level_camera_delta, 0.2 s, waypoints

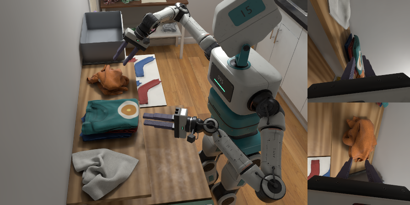R -172 799 1242, -61 79 -9, -78 -62 -11, 48. L -28 817 827, -97 6 23, -7 -100 -1, 28. Base. Camera 2006, 0 66 75, 100 0 0

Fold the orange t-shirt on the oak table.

R484494497500500500496 L499500500500501500500 B499500500
